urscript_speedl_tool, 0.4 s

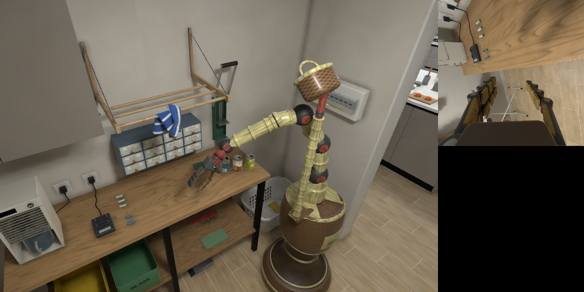R -127 1021 1090, -59 77 -24, 73 64 26, 70. Camera 2130, 0 57 82, 100 0 0

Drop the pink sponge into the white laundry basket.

speedl(in_tool([0.026, 0.011, -0.003, -0.04, 0.04, -0.03]), a=5)
rq_move(43)
